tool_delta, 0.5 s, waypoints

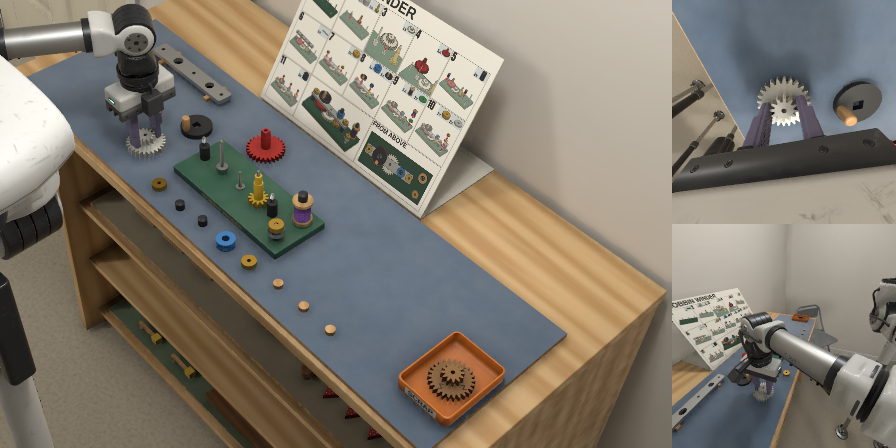R -274 1203 1356, 0 100 0, 73 0 68, 33. Base. Camera 1235, 4 72 69, 100 -5 0

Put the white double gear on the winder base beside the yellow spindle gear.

R501501457500500500496
